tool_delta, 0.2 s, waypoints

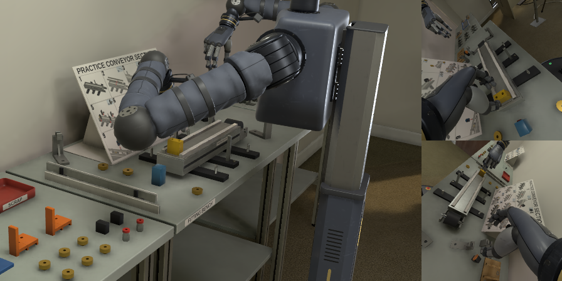R 62 461 2062, 0 100 -1, -57 0 -82, 64, tips 15 7 125, 24 86 126, 6 86 126, -10 40 66, -21 40 59. L -57 547 1622, -1 100 0, -47 -1 -88, 34, tips 15 -22 125, 24 -71 125, 7 -71 125, -10 -40 66, -22 -39 59. Base. Camera 684, 2 33 94, 100 -7 0

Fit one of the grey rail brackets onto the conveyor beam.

R500500501500500499499t500500500m500500500r500500500l500500500 L500500501500501499533t500532499i493466499m499527458r500500500l500500499 B500500500
